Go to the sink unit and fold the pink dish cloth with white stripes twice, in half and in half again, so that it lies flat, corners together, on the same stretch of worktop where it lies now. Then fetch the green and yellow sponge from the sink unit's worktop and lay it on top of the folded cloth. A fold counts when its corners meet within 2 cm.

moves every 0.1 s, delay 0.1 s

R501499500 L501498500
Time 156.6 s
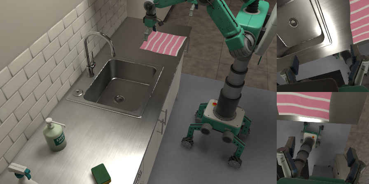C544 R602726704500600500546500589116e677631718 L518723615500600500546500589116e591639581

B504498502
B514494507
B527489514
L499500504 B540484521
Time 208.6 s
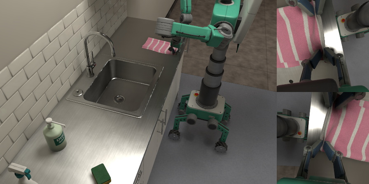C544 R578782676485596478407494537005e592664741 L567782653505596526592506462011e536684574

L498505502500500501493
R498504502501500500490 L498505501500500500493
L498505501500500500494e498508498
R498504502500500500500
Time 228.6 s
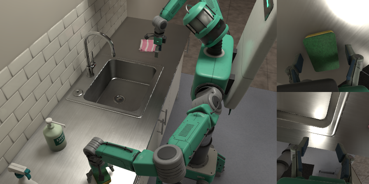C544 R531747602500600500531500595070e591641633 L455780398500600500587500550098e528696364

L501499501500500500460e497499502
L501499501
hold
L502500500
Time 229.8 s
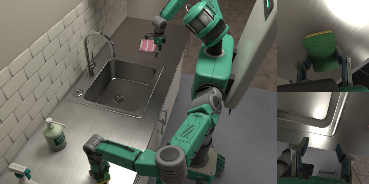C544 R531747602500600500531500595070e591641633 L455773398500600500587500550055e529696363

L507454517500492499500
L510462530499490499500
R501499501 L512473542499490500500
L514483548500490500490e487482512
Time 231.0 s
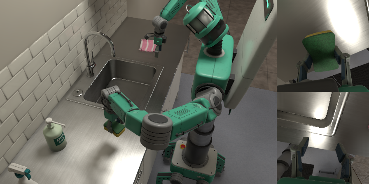C544 R531747602500600500531500595070e591641633 L470752450499600499558501581048e516674381

L515498551501490500500e479483539
L516497552502490500500e481484540
L516497552502490500500e482485543
L516497551501490500500e484487546
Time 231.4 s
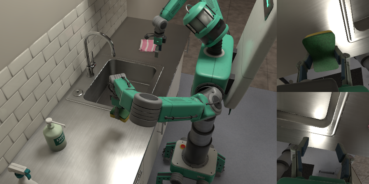C544 R531747602500600501531499595070e591641633 L477751475499600499543501590048e506664402

L515497551501490500500e486489548
L515497551501490500500e488491548
L515497551501490500500e490492549
L515497551501490500500e492494549
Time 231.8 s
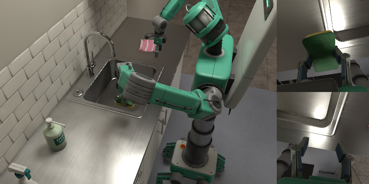C544 R531747602500600500531500595070e591641633 L483751494500600499531501595048e502659418

L515497551501490500500e495496549
L515498549501490500500e498497547
L512498539501490500500e500499538
L509498527501491500500e500500527
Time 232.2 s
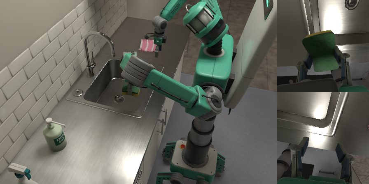C544 R531747602500600500531500595070e591641633 L489750518500600499514501599048e500656443

L505498513501494500500
hold
hold
hold
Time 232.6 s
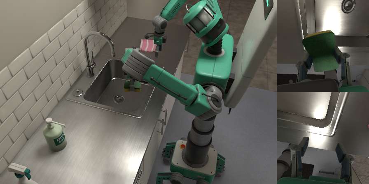C544 R531747602500600500531500595070e591641633 L490750521500600499508501600048e501656447

hold
hold
L501499498
L500500497
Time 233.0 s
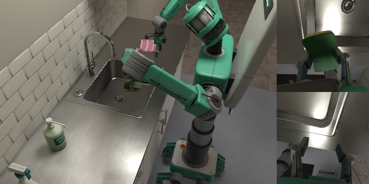C544 R531747602500600500531500595070e591641633 L490750521500600500509500600048e501656446

hold
hold
hold
B500499500
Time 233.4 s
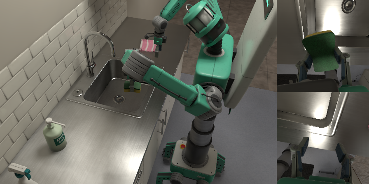C544 R531747602500600500531500595070e591641633 L490750521500600500509500600048e500656446

B500494500
B500486500
B500477500
B500468500
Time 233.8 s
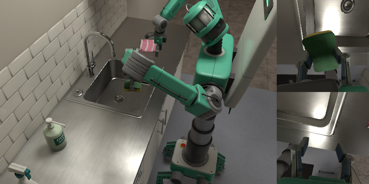C544 R532747604500600501531499595070e592641636 L491751523500600500509500600048e501656449

B500460500
B500453500
B500447499
B500442499
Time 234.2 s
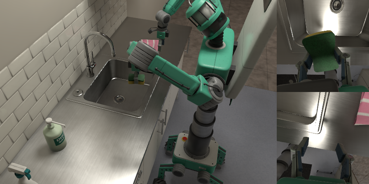C544 R539747626500600500532500595070e600641658 L498750545500600500509500600048e508656472

B500438500
L501498499 B500434500
B500432499
B500430499
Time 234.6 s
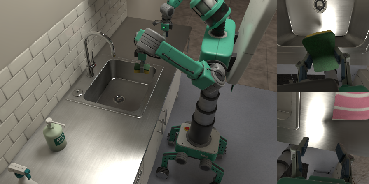C544 R547747649500600500532500595070e606641677 L505750568500600500509500600048e515656491

B500429499
B500430499
B500432499
B500435500
